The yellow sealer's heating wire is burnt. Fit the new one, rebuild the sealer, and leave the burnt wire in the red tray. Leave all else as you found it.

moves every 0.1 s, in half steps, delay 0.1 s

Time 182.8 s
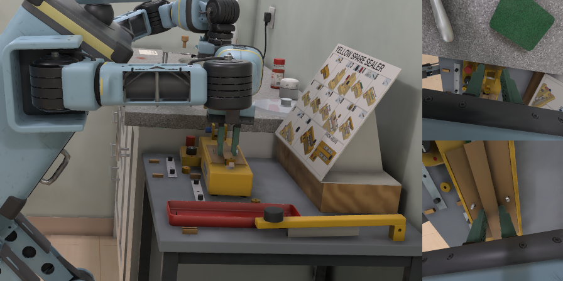C515 R519621664500600500600500509022e513565587 L511595727501600499600499510029e460553784

hold
hold
R500502500500500500515
hold
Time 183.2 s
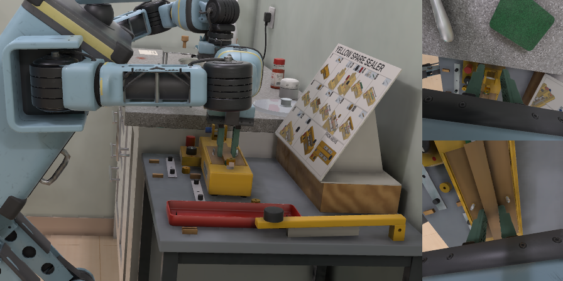C515 R519621664500600501600500509022e513565587 L511595727501600499600499510029e460553784

R500500500
R500498500
hold
R500496500
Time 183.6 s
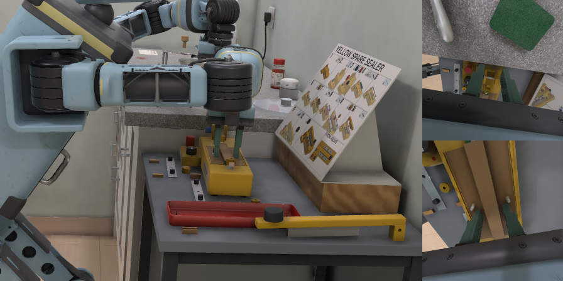C515 R519622664500600501600500509037e513565587 L511595727501600499600499510029e460553784

R500494500
R500488500
R500480497500498500500e498482501
R497464490500482500500
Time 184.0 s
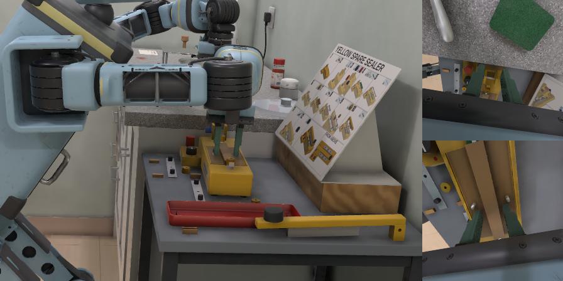C515 R519620664500600501600500509037e513563587 L511595727501600499600499510029e460553784

R491454476500462500500
R480458444500440500500
R468474413500426500487
R463488394500418500500
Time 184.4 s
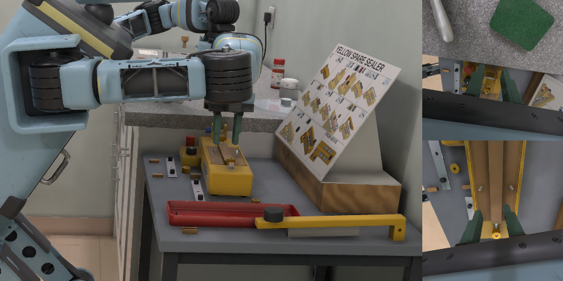C515 R516611655500600501591499542034e511560575 L511595727501600499600499510029e460553784

R458498388498412501500
R457512390498414501500
R463526401500416503500e458526400
R474558431498420501500e467532431
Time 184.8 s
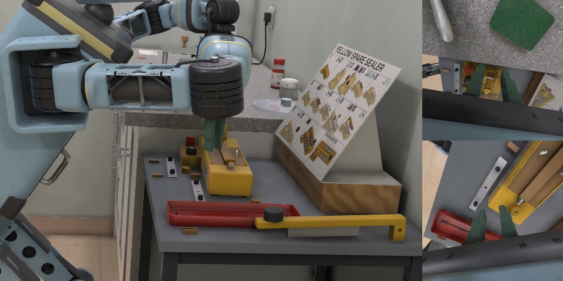C515 R509611634501600501554499584024e506562557 L511595727501600499600499510029e460553784

R484584461498424501500
R493582485498436501500
R499566496498452501500
R499540498500474500500
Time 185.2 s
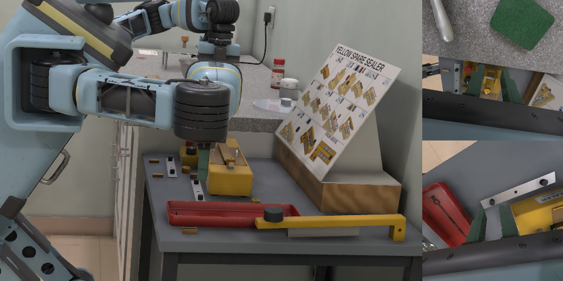C515 R505628624500600500497500600024e501573547 L511595727501600499600500510029e460553784

R500520500
hold
hold
hold
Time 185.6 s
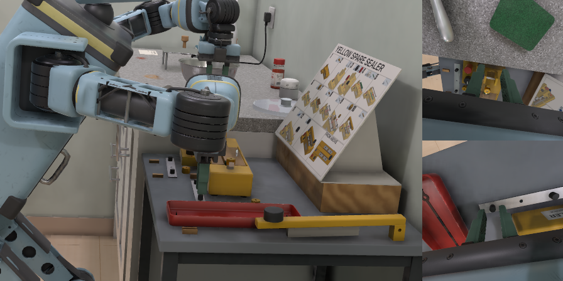C515 R505632623500600501490499599024e501574547 L511595727501600499600499510029e460553784

R497506500
R497512500
R499516498
R500516500
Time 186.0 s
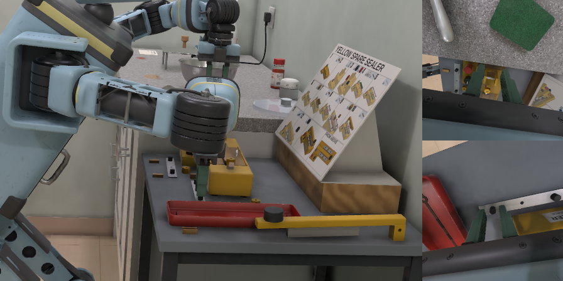C515 R505634623500600501490499600024e501576546 L511595727501600499600499510029e460553784

R500514500
R501508502500500500476
hold
R500502500
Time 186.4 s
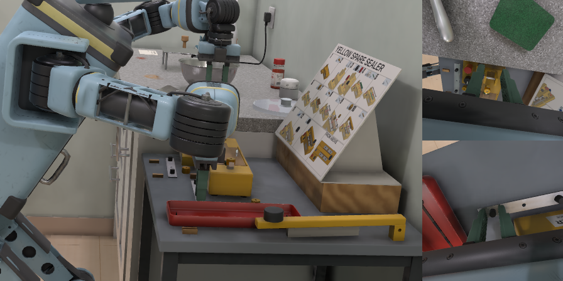C515 R505636623500600500490500600014e501577547 L511595727501600499600499510029e460553784

hold
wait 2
R500496500
R500486500
R500466500
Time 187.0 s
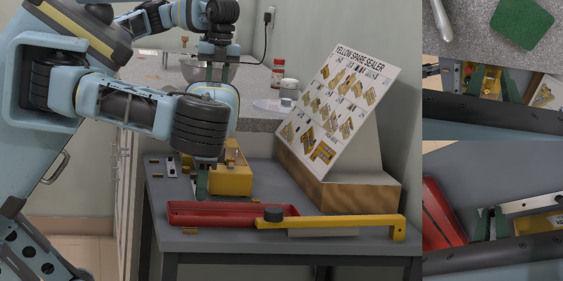C515 R505636623500600500490500600010e501577547 L511595727501600499600499510029e460553784

R501446502
R504426512
R508416529500502500500
R515430560
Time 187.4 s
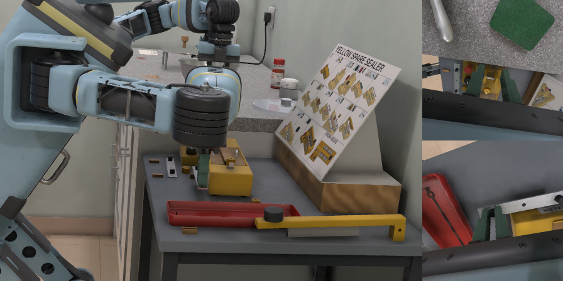C515 R506625624501600501490499600010e502571547 L511595727501600499600499510029e460553784

R524454586
R527474599
R528484601e532484600
R522500580e522492580
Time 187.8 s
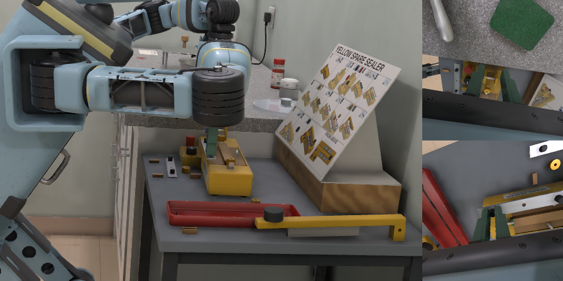C515 R510613644500600500491500600010e511564570 L511595727501600499600500510029e460553784

R514512555e512502550
R509514526
R502512506
R500508500
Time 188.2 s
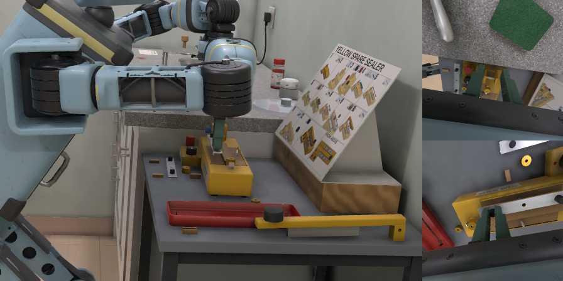C515 R513615654500600500491500600010e512565577 L511595727501600499600499510029e461554784

R500502500
hold
hold
R499502498
R499506498498500501500
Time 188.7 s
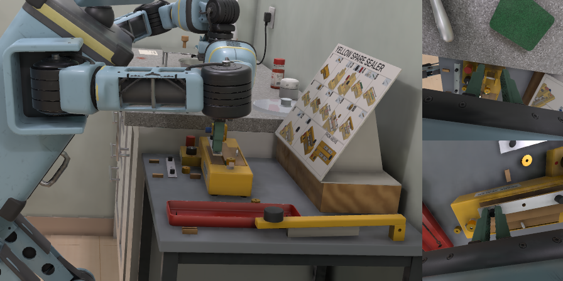C515 R513615654500600501491499600010e512566577 L511595727501600499600499510029e461554784

R500512500
R500516500
R500516500
R500514500
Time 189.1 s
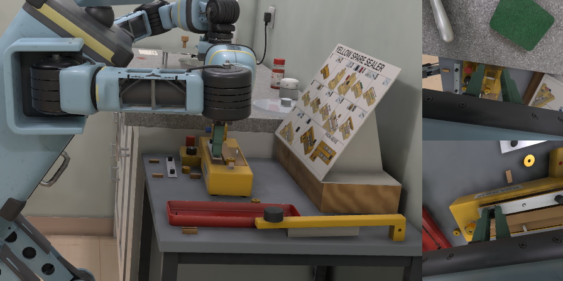C515 R513618654500600500491500600010e512567577 L511595727501600499600499510029e461554784

R500512500
R500510500
R500506500
hold
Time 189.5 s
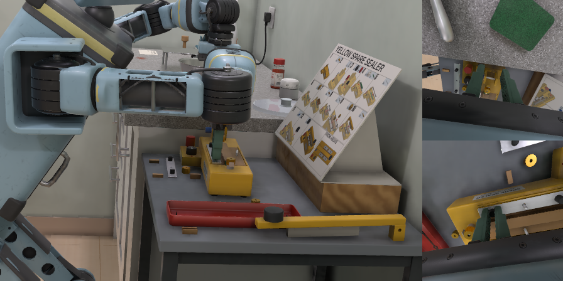C515 R513620654500600500491500600010e513568577 L511595727501600499600499510029e461554784

R500502500
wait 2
R500502500500502500514
hold
R500500500
hold
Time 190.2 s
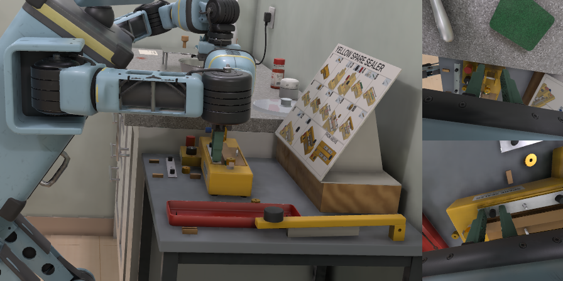C515 R513621654500600500492500600024e513569577 L511595727501600499600500510029e461554784

R500496500
R500496500
R500492500
R500484500
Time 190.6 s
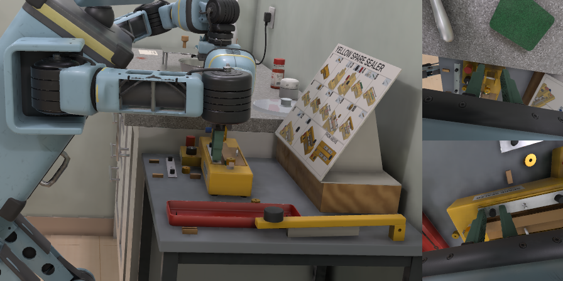C515 R513620654500600500492500600024e512568577 L511595727501600499600499510029e461554784

R493482503
R479482512
R458496524500498500500
R434520536
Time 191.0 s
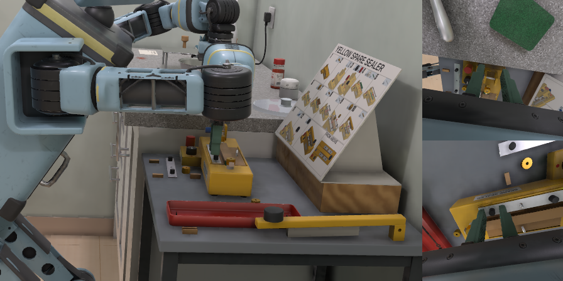C515 R511617655500600500492500600024e513566578 L511595727501600499600499510029e461554784

R419540543
R416548545
R428548538
R447544527502500499500e500518541
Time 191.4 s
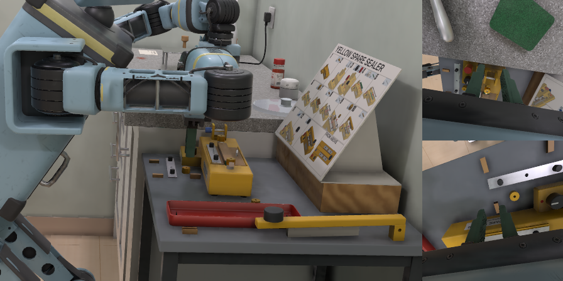C515 R495624663500600500491500600024e514570589 L511595727501600499600500510029e461554784

R473534514
R489522506
R498512501
R500504500
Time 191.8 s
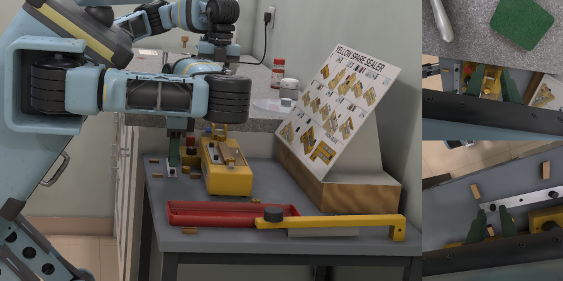C515 R487632667500600500491500600024e513574595 L511595727501600499600499510029e461554784

hold
hold
R500506500
R500512500501498502500
R500516500
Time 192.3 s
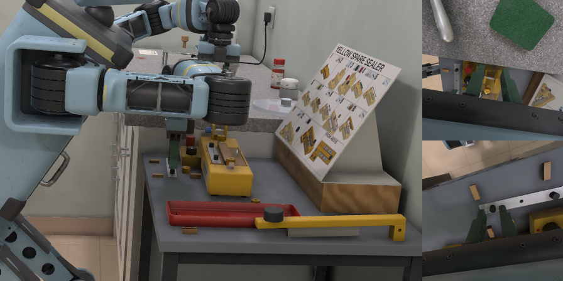C515 R487633667500600500491500600024e513575595 L511595727501600499600499510029e461554784

R500516500
R500512500
R500508500500500500476
hold
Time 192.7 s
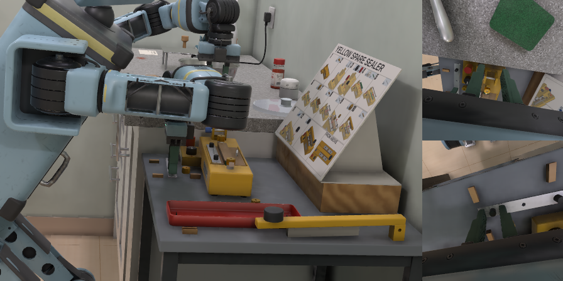C515 R487636667500600501490499600024e513576595 L511595727501600499600499510029e461554784

hold
R500500500
hold
hold
R500494500
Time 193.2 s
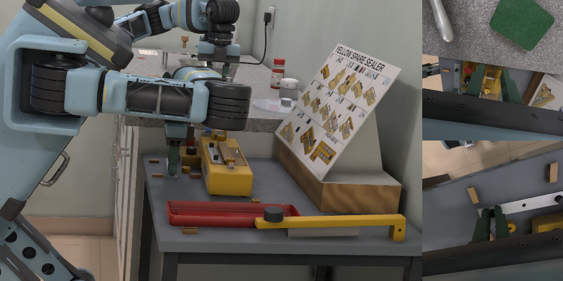C515 R487636667500600501490499600010e513576595 L511595727501600499600499510029e461554784

R500484500
R500458500
R503432497
R521410494
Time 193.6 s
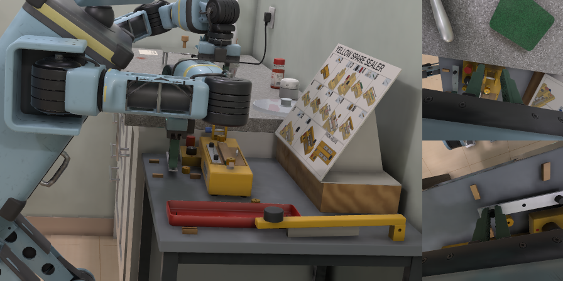C515 R487630667500600501490499600010e513574595 L511595727501600499600500510029e461554784

R543406486498502501500
R581432476
R612468466
R628488461e496496451
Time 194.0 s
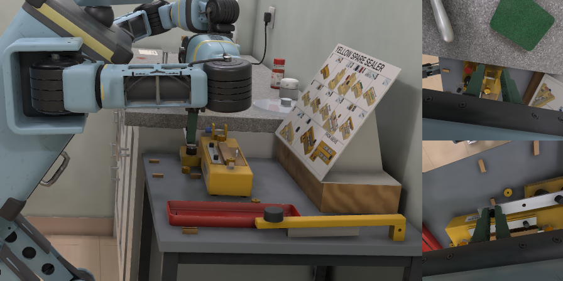C515 R500613663499600501491499600010e513565589 L511595727501600499600499510029e461554784

R626496459e496498457
R603506468
R574516476
R538518487
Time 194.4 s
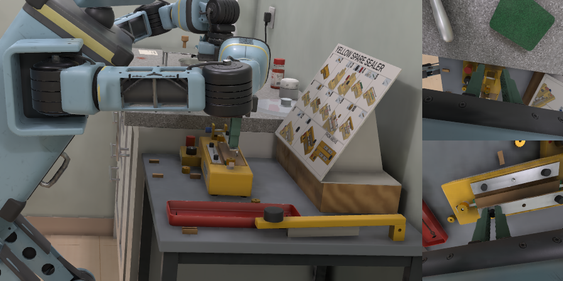C515 R526613656499600501491499600010e513566580 L511595727501600499600499510029e461554784

R510514497
R500508503
hold
R500502500
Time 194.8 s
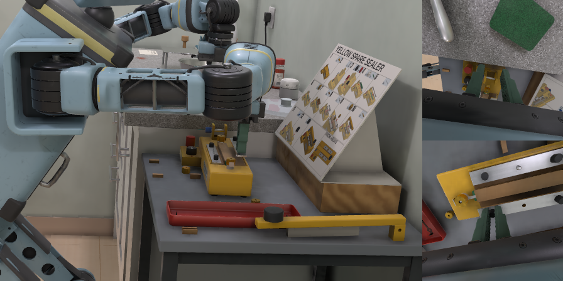C515 R527615655500600501491499600010e513567580 L511595727501600499600499510029e461554784

hold
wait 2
R500502500
R500506500
R500512500
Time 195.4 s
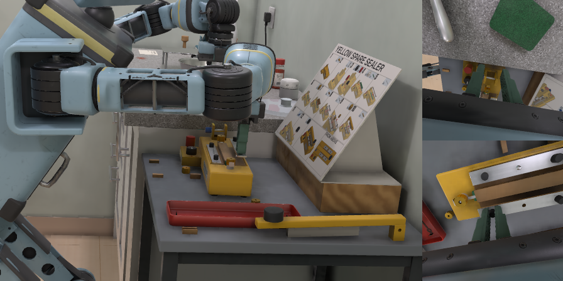C515 R527616655500600501491499600010e513567580 L511595727501600499600499510029e461554784

R500516500
R500516500
R500512500
R498510501
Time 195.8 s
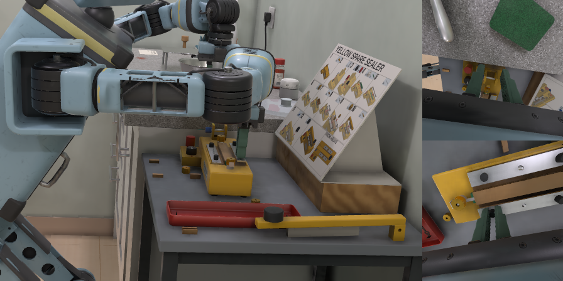C515 R527619655500600501491499600010e513569580 L511595727501600499600499510029e461554784

R498508501
R500506500
R500504500
hold
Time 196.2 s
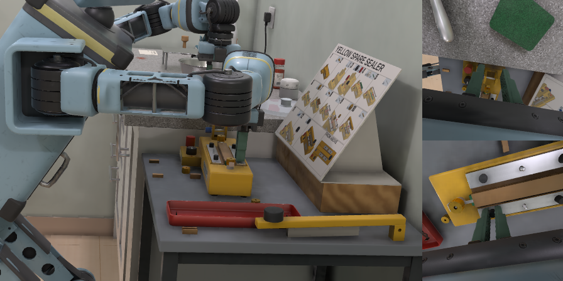C515 R527620655500600501491499600010e513570580 L511595727501600499600499510029e461554784

hold
R500502500500500500514
R500500500
hold
hold
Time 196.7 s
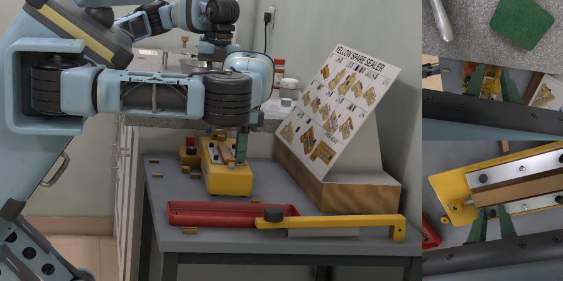C515 R527621655500600501491499600024e513570580 L511595727501600499600499510029e461554784

R500498500
R500496500
R500490500
R500484500
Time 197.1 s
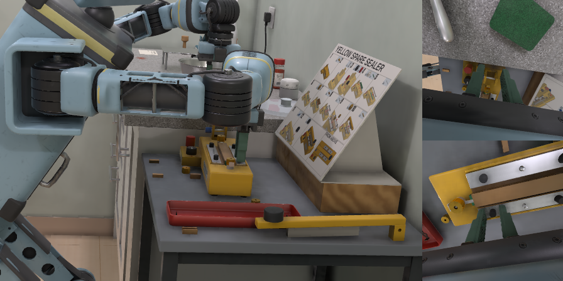C515 R527620655500600501491499600024e513569580 L511595727501600499600499510029e461554784

R491478505500494500506
R476472515500484500500
R453476531500470500500
R425492548500458500500
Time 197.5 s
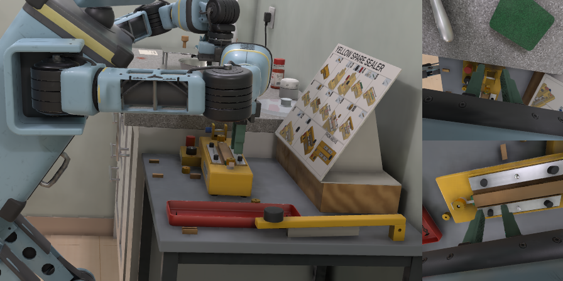C515 R522614659500600501479499598030e513567582 L511595727501600499600499510029e461554784

R407506557500450500500
R403514561500448500500
R412528554500450500500e501510561
R430550541500452500500e499520550
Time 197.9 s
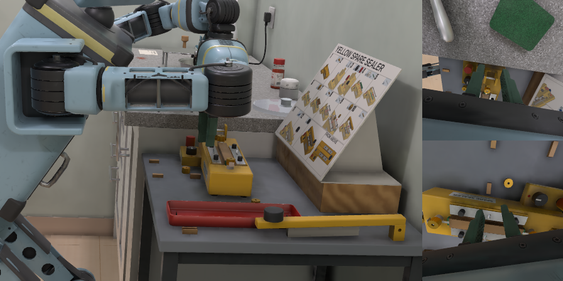C515 R502618671500600501444500583030e513568595 L511595727501600499600500510029e461554784

R456564525500458500500
R479562512500468500500
R493548503501480502500
R498528501
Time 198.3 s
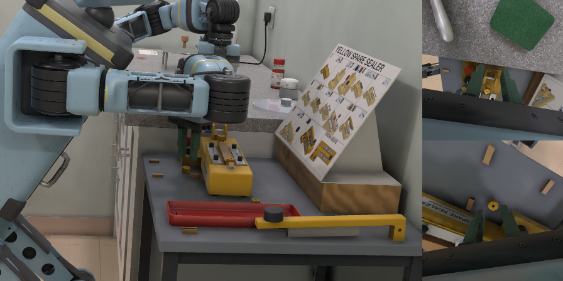C515 R495630674500600500425500566030e513575599 L511595727501600499600500510029e461554784

R503512500500498500500
hold
hold
hold
R500506500
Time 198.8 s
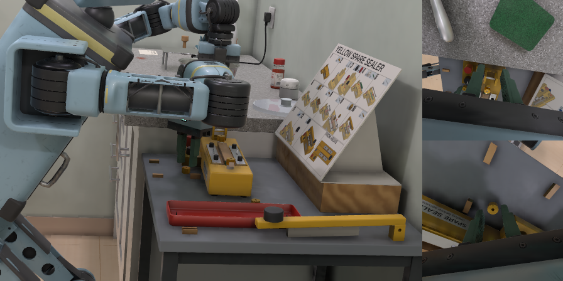C515 R496632674500600500425500566030e513576599 L511595727501600499600499510029e461554784

R498512501
R498516501
R500514500
R502510499
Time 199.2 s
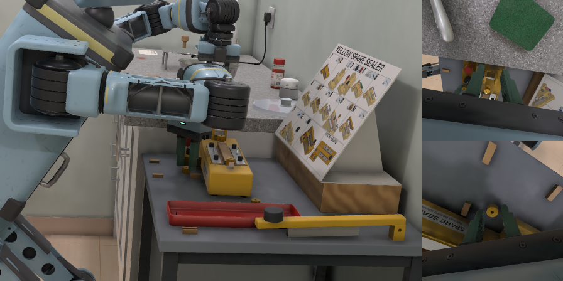C515 R495635674500600500425500566030e513577599 L511595727501600499600499510029e461554784

R500506500502500499484
hold
hold
hold
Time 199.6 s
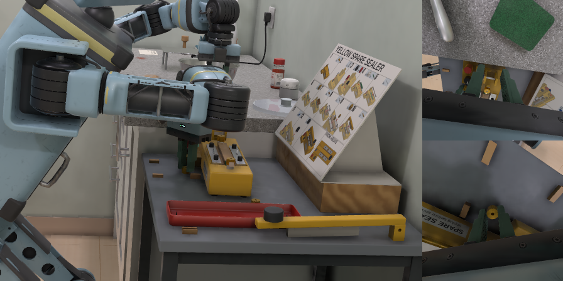C515 R495636674500600501425500566019e513578599 L511595727501600499600499510029e461554784

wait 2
R500494500
R502486499
R502468499500492500500
R503450497498482501500
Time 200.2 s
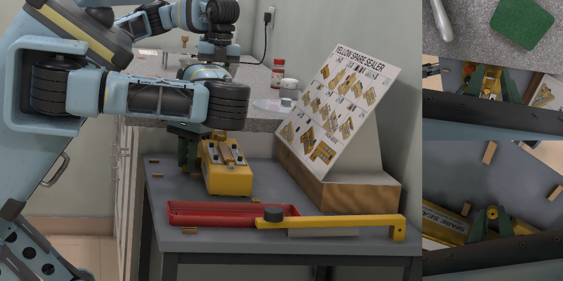C515 R496634674500600501424500565019e513577599 L511595727501600499600499510029e461554784

R518430493500464500500
R533420486500448500500
R552430478500442500500
R565450473500446500500
